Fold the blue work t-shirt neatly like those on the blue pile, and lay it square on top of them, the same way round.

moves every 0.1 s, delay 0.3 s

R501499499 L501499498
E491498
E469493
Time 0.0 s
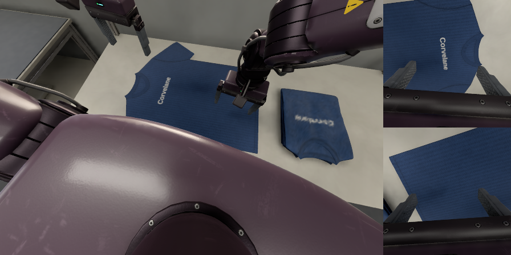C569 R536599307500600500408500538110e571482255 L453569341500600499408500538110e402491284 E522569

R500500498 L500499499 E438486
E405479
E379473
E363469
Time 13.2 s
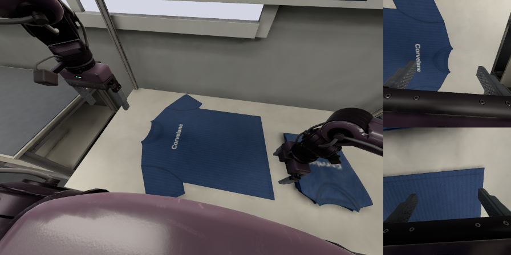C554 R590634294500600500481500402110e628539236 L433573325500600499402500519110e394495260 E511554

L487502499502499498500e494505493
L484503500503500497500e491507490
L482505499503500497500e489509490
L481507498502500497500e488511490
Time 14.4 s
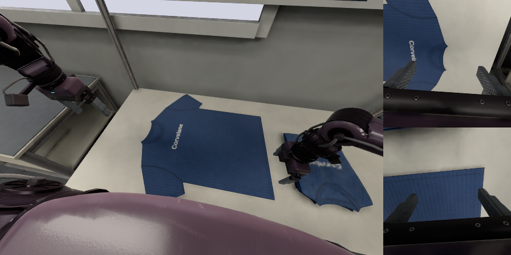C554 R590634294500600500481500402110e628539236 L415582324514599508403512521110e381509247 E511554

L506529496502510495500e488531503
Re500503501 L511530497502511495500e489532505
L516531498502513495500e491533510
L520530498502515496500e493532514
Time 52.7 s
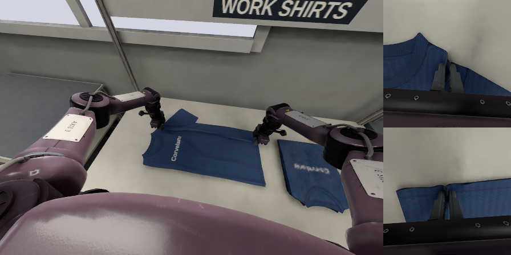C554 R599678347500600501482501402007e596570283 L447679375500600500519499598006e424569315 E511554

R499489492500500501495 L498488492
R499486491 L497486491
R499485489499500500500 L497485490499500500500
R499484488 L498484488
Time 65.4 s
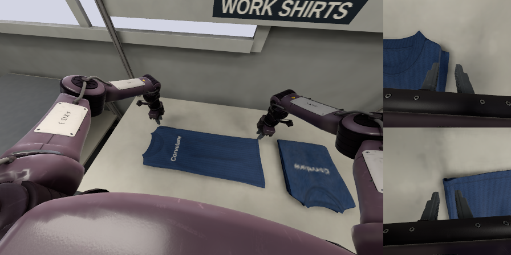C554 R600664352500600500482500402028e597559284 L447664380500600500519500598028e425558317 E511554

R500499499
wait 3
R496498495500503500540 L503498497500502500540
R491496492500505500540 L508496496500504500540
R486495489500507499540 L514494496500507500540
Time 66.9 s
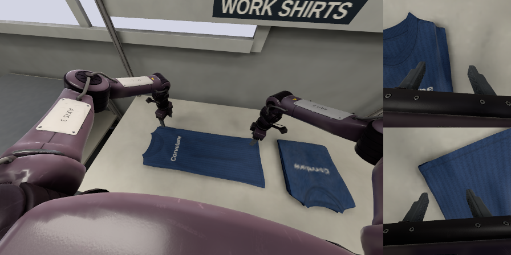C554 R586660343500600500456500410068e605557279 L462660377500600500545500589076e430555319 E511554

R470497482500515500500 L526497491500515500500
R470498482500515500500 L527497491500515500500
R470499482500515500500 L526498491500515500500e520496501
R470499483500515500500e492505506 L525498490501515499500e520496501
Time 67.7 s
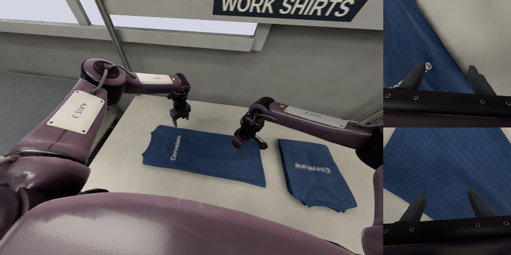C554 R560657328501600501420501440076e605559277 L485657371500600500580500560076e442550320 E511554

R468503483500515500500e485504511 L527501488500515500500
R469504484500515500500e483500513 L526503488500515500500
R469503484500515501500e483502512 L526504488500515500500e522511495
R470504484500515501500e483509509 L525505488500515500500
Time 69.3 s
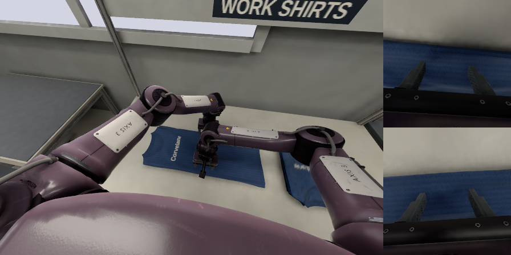C554 R515670307500600500401500517076e581576288 L523670357500600500598500482076e474564313 E511554

hold
hold
hold
L498499499
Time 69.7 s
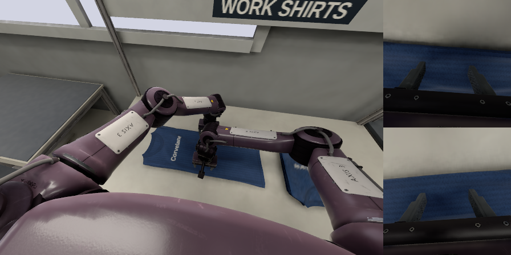C554 R515671307500600500402500519076e580577288 L523671357500600501598500481076e474564313 E511554

R500500500
hold
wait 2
R500502499 L498502498
R500505499 L498505497
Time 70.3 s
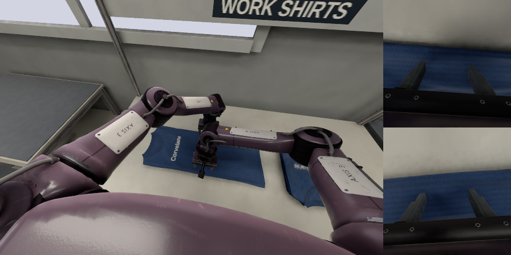C554 R515671307500600500402500518076e580577288 L523671358500600501598500481076e474564313 E511554

R499509499 L499508497
R499511499 L499510497
R500510499 L499510496
R500508499 L499508497
R499506500 L499507497
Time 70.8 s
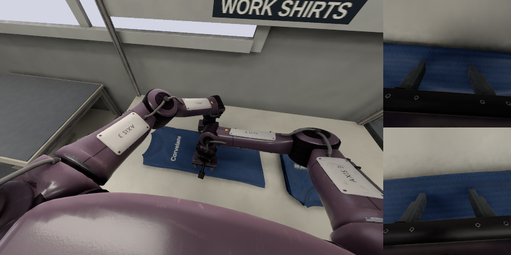C554 R515674307500600500402500518076e580578288 L523673357500600501598500481076e475566312 E511554

R499505500 L499504498
R499503499 L498502498
R500503499 L498502497
R500503499
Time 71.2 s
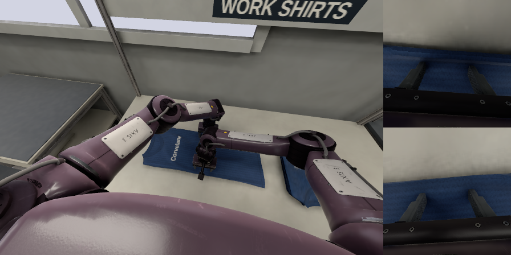C554 R515678307500600500402500519076e579580287 L523678357500600501598500481076e477569310 E511554

hold
R500503499500500500500
hold
R500503499500500500497 L499501497499500500496
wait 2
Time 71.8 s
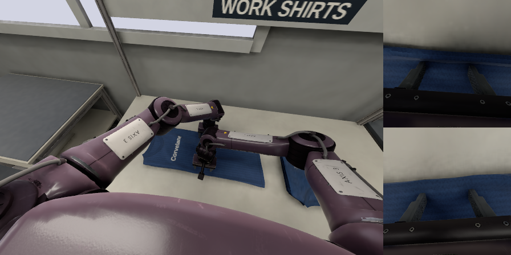C554 R515678308500600500402500518076e579580288 L523678357500600501598500481076e477570310 E511554

hold
hold
R501503499500500500497
hold
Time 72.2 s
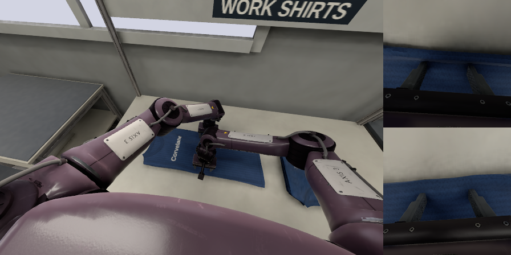C554 R515678308500600500402500518074e579580288 L523678357500600500598500481072e478570310 E511554

hold
R501503498500500500497 L498501498500500500496
L499501498
hold
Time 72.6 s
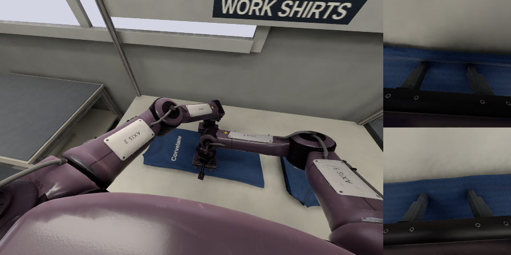C554 R515678308500600500402500518071e580580288 L523678357500600500598500481072e478570310 E511554

hold
hold
hold
R501503498500500500497 L498501497500500500496
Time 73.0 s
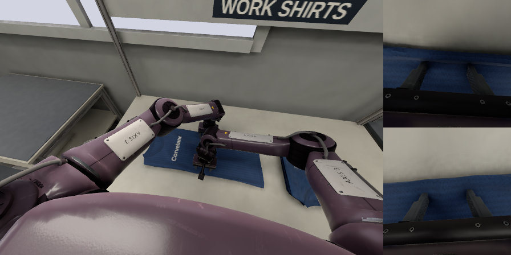C554 R515678308500600500402500518068e580580288 L523678357500600500598500481069e478570309 E511554

L499501497
hold
hold
hold
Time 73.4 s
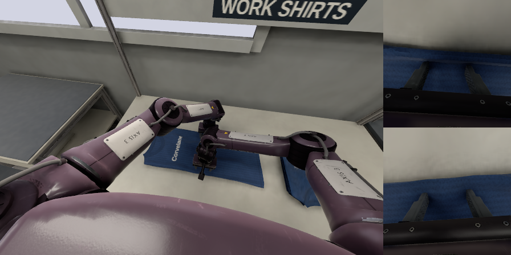C554 R515678308500600501402499518068e580580287 L523678357500600500598500481065e478570310 E511554

hold
R501503499500500500496 L499501498500500500496
hold
hold
hold
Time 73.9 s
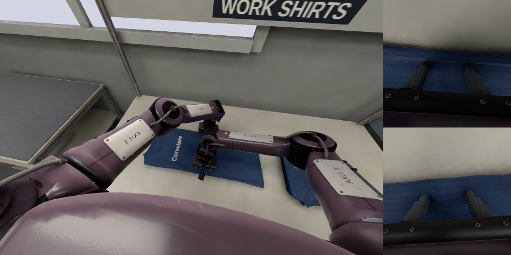C554 R515678308500600501402500518066e580580287 L523678357500600500598500481065e478570309 E511554

hold
R501503498499501500497
R501503498499501500496 L499501498500500500496
R501503499500500500500
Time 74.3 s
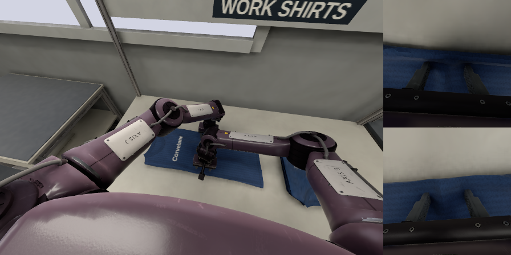C554 R515678308500600501402500518062e580580287 L524678357500600500598500481061e478571309 E511554

R501503499500500499497
hold
R501503498500500500497 L499501497500500500496
hold
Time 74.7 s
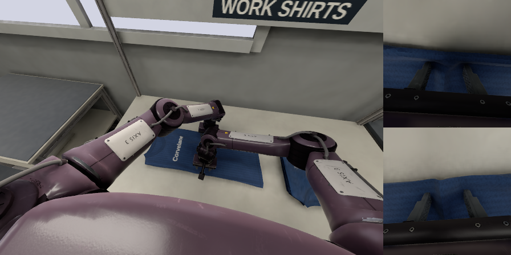C554 R515678308500600500402500519059e580580287 L524678357500600500598500481057e478571309 E511554

R502503498
R502503498500500500497 L499501497500500500496
hold
R502503499500500500497
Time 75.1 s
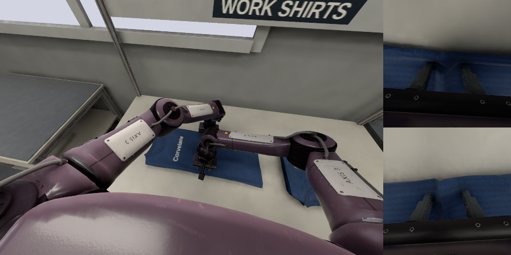C554 R515678308500600500402500519053e580580287 L524678357500600500598500481054e479571309 E511554

hold
R501503499500500499497 L499501498500500500496
hold
hold
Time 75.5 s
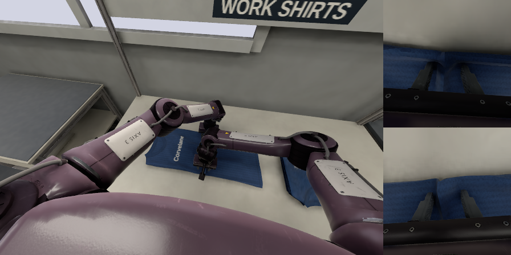C554 R516678308500600501402499518048e581580287 L524678357500600501598500481050e478571309 E511554

R501503498499500500497 L499501498500500500496
hold
R502503498 L499501497
R502503498500500500496 L499501497500500500496
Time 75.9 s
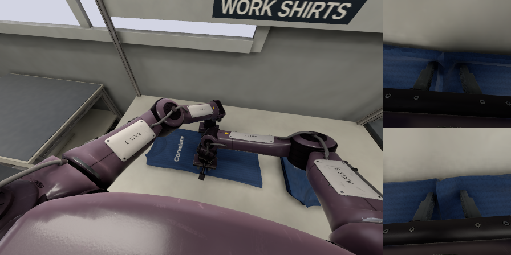C554 R516678308500600501402500518046e580580287 L524678357500600501598500481046e479571309 E511554

hold
R501503499500500500496 L499501498500500500496
R502503499e498498502
R502503499500501499497 L499501497500500500497
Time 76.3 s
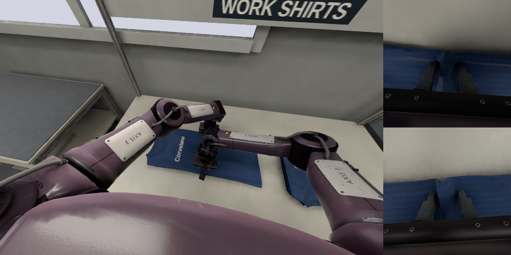C554 R516678308500600500402500518040e581580287 L524678357500600501598500481039e479571309 E511554

R501503499500501499496
R501503499500500500500 L499501498499500500497
R501503498500500500497
hold
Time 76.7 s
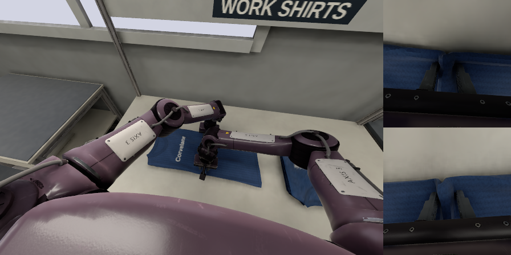C554 R516678308500600501402500519034e581579288 L525678357500600501598500481033e479571309 E511554

hold
R500503499499500500497 L499501498500500500497
R501503498
R501503498500500500500 L499501497
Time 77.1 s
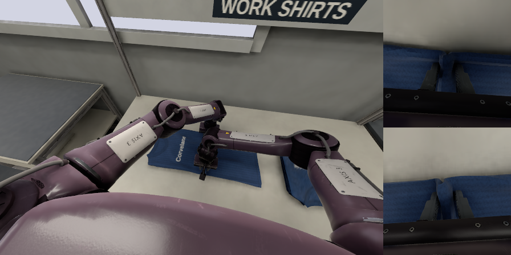C554 R516678308500600501402500519030e581579288 L525678357500600500598500481030e480571308 E511554

hold
R501503499500500500497 L499501497500500499496
hold
R501503498500500500497
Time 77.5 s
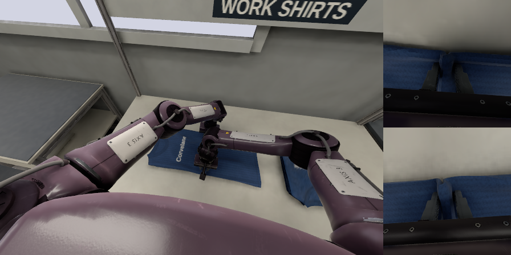C554 R516678308500600500402500519027e581579288 L525678357500600500598500481027e480571308 E511554

hold
R501503498500500500497 L499501498500500500496
hold
hold
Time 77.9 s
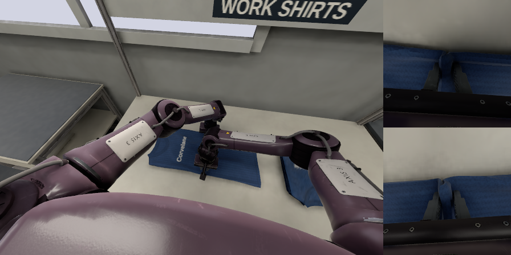C554 R517678308500600501402500519023e581579287 L525678357500600500598500481024e480571308 E511554

hold
R501503499499500499496 L499501497500500500496
hold
R501503498500500500500
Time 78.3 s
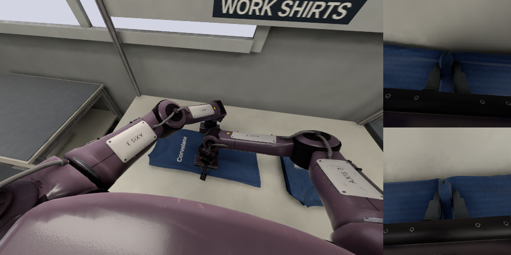C554 R517678308499600501402499519020e582579287 L525678357500600500598500481020e480571308 E511554

hold
R501503499500500500492 L499501498500500500491
R501503499500500500492 L499501498500500500491
R501503498500500500494 L498502497500500500494
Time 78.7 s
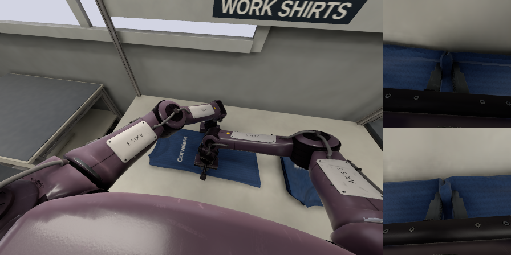C554 R517678307500600500402500518017e582579287 L525678357500600500598500481017e480571308 E511554

R501503498500500499494 L498502498500500500495
hold
hold
hold
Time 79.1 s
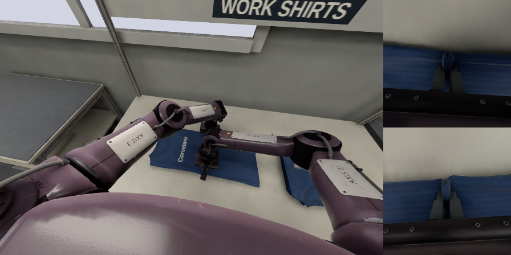C554 R517678308499600501402499518009e582579287 L526678357500600500598500481008e480571308 E511554

L498502497
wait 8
R502501498 L499499497
R503498498 L500496497
R504493498 L501491498
R505487498 L502486498
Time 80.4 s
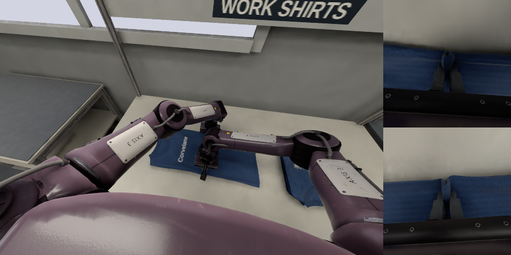C554 R517678308500600501402500518009e582579287 L526678357500600500598500481008e481571308 E511554

R505482497 L503481497
R505479497 L504478496
R506477497 L505476497
R506477498 L505476497
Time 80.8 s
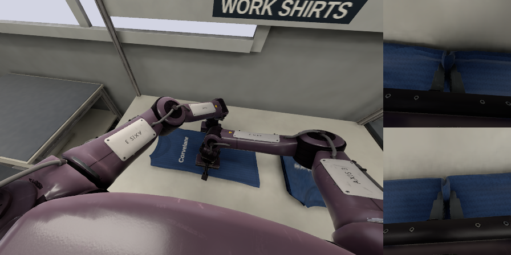C554 R519675307500600500402500518008e584578286 L527675356500600500598500481008e479568309 E511554

R506478498e508486501 L505477497
R505479498e506481503 L505479497
R504481498e505479504 L504481497
R504484498e505484502 L503484497
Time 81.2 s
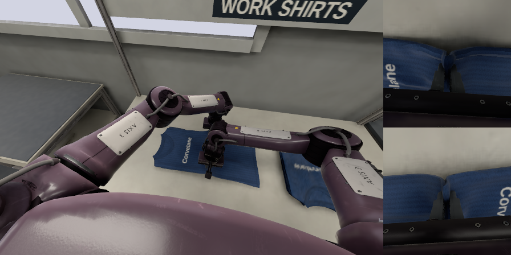C554 R521665306500600501402500518008e588573286 L530665356500600500598500481008e478562311 E511554

R503489498 L501488498
R501493498 L500492498
L500496498
R499498499
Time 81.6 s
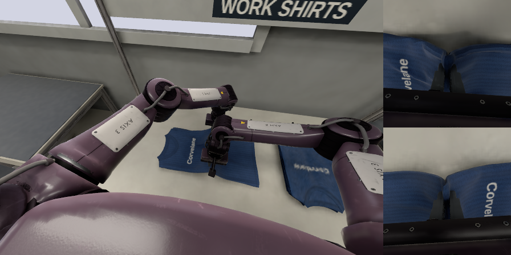C554 R524657305500600501402500518008e591566287 L532657355500600500598500481008e478557312 E511554

hold
hold
hold
hold
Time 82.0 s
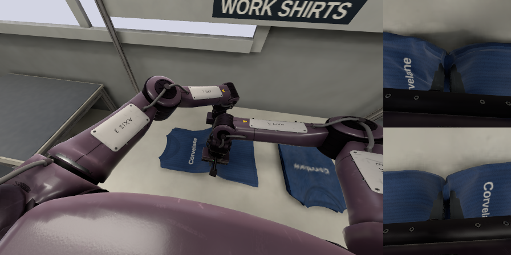C554 R524656305500600501402500518008e591565287 L533655355500600500598500481008e478556312 E511554

R499500499
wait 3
R498498499 L499498498
R499497499 L500497498
R500496499500499500500e501494501 L500495498500499500500
R502494499500498500500e502491501 L499493498500498500500
R504492499500498500500e503487501 L499491498500497500500
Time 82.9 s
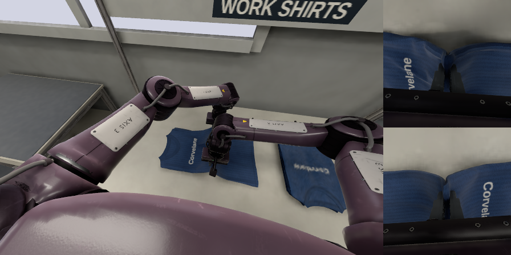C554 R524656305500600500402500518008e591565287 L533655355500600500598500481008e478556312 E511554

R505490498500498500500e504487500 L499490498500497500500
R506488498500497500500e507488498 L500488498500497500500
R507487497500497500500e506486498 L500487498500497500500
R507485497500497500500e504481499 L500485497500497500500
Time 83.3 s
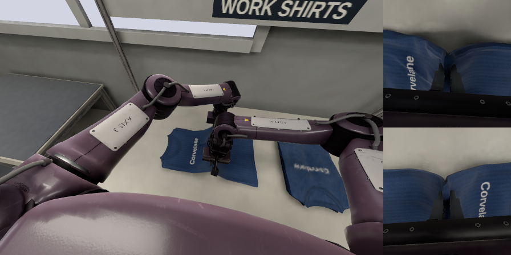C554 R525653305500600500401500516008e592561288 L533653355500600500599500484008e478554312 E511554

R507484498500496500500e505481498 L500483497500497500500
R507482498500496500500e507485496 L501482498500496499500
R507481497500497500500e507482495 L500481498500496500500e502497499
R508479497500497500500e506477495 L501479497500497500500e502493498
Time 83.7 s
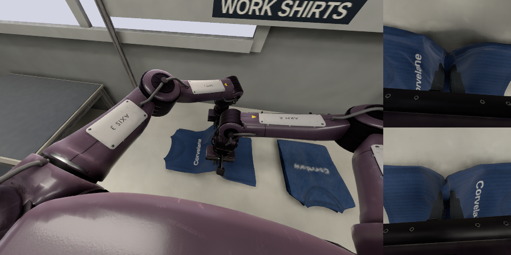C554 R528648304500600501401500512008e594554287 L534647355500600500599500488008e477551313 E511554

R507478497499497500500e507479494 L501478496500497500500
R507477498499497500500e504477494 L501477497500497500500
R506477498500497499500e504475494 L502477496500497500500
R506476497e503473492 L502475497e504482497
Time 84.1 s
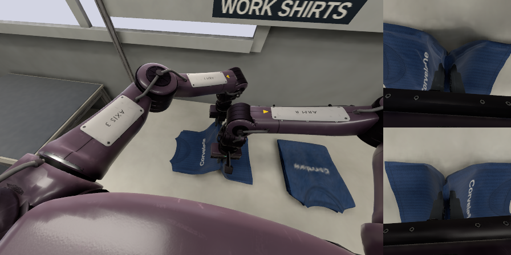C554 R532639304500600501400500506008e598545284 L535639354500600500600500493008e476547313 E511554

R505475497500498500500e504473490 L501474496500498500500e504480495
R505474497e505477489 L501473496e505482495
R504473497500498500500e504478489 L501474496500498500500e505485495
R504473497e502477488 L501474497e504484494
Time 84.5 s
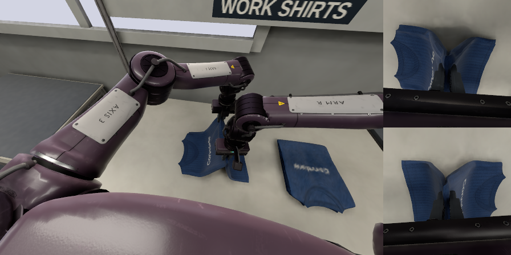C554 R535629303500600500400500503008e600534281 L537629354500600500600500497008e476540312 E511554

R504474497500498500500e502481488 L500474497500498500500e504483493
R503474497e503485488 L500474496e504482492
R503474497500498500500e502483488 L500474496499498500500e505484491
R503475497e500480487 L499474496e505486491
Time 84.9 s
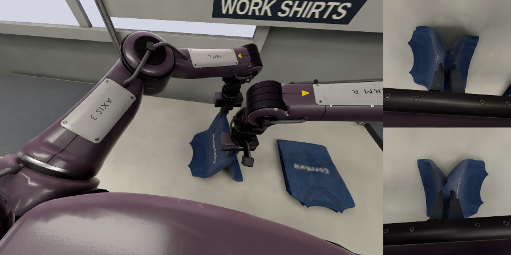C554 R538618302500600501400500500008e602524276 L538618353500600501600500500008e477532311 E511554

R503475497499498499500e499481487 L499475497500498500500e503486492
R502476497e499482487 L498476496e503486492
R501477498500498500500e498482486 L497477497500498500500e503488493
R501478497500497500500e499486487 L496478497500497500500
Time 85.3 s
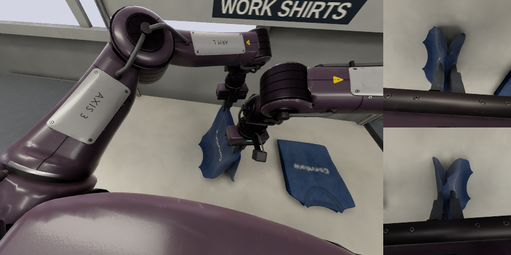C554 R540607301500600501400500497008e603515269 L538606352500600500600500502008e477523308 E511554

R501479497500497500500e500491490 L496480497500497500500
R501481498500497500500e500492492 L496481497500497500500e501489492
R501483499500497500500e498489491 L495482497500497500500e501488493
R501484498500497500500e497488490 L495484497500497500500e500491494
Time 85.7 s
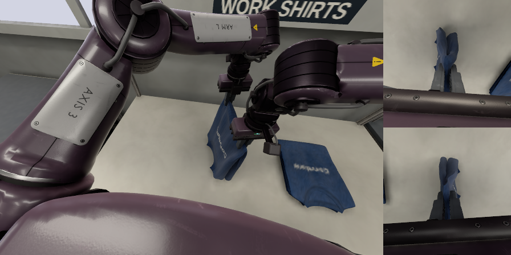C554 R541597301500600500400500494008e603508263 L538596351500600500600500506008e477517305 E511554

R501485498500497500500e497490490 L495486497500496500500e500493495
R501487498500497500500e498493493 L495488497500497500500e501495495
R501489499500497499500 L495489497500497500500e501495495
R501491499500497499500 L496491498
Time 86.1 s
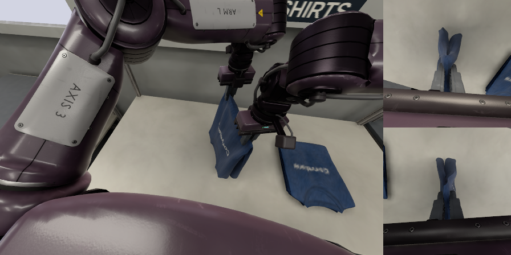C554 R542590300500600500401500490008e603503258 L537589351500600500599500510008e476511302 E511554

R500493499500498500500 L497493498500498500500
R499495499 L497495498
R499496499500499500500 L498496498
hold
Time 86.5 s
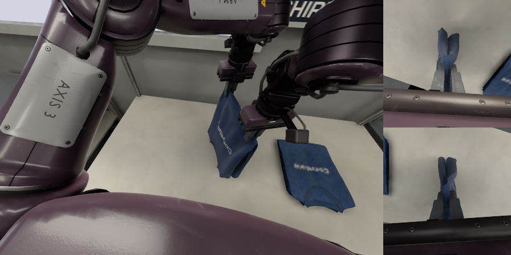C554 R543585300500600500401500485008e602501255 L536584350500600500599500514008e476508300 E511554

hold
hold
hold
hold
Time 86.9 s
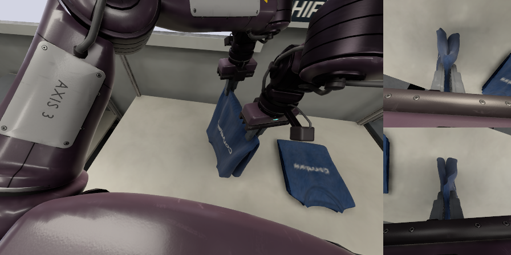C554 R544583300500600500401500484008e602500254 L535583350500600501599500516008e476507299 E511554

L497500499
hold
hold
hold
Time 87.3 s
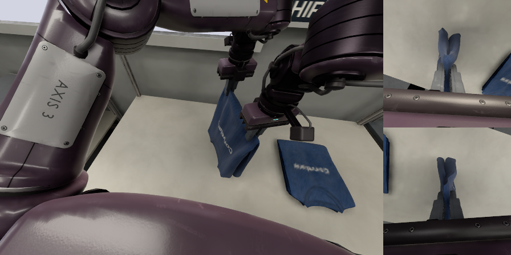C554 R544583300500600500401500484008e602500254 L535583350500600500599500516008e476507299 E511554

hold
hold
hold
hold
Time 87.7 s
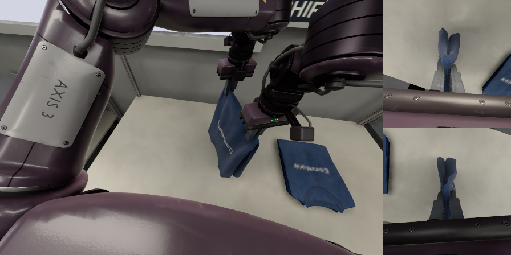C554 R544583300500600500401500484008e602500254 L535583350500600500599500516008e476507300 E511554

hold
L498499498500499499500
R499499498500499500500 L497499497
R499499498500498500500 L495499497500498500500
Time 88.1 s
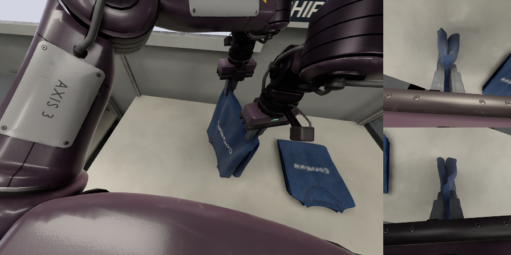C554 R544583300500600500401500484008e602500255 L535583350500600500599500516008e476507300 E511554

R499498498500497500500 L494498497500497501500
R499498497500497500500 L492498496500496500500
R499498497500496501500 L491498495500496500500
R498498497500495501500 L489498495500495501500e495495499
